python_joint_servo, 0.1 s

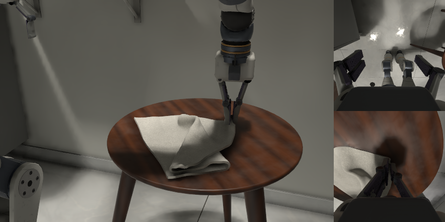R joints 120 79 44 81 -81 -45 -11, 324 -536 505, 0 0 -100, 16 -99 0, 4. L joints 131 24 65 123 88 67 -83, 329 66 652, 0 0 -100, 0 -100 0, 120. Torso joints 321. Camera -475 -666 874, 86 31 -41, 33 -94 -2
right.servo_j([2.087, 1.379, 0.762, 1.416, -1.408, -0.779, -0.194])
right.gripper.move(0.004)
left.servo_j([2.284, 0.418, 1.132, 2.144, 1.537, 1.173, -1.451])
left.gripper.move(0.120)
torso.move(0.321)

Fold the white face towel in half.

right.servo_j([2.253, 1.490, 0.757, 1.652, -1.701, -0.936, 0.060])
right.gripper.move(0.002)
left.servo_j([2.284, 0.418, 1.132, 2.145, 1.537, 1.173, -1.450])
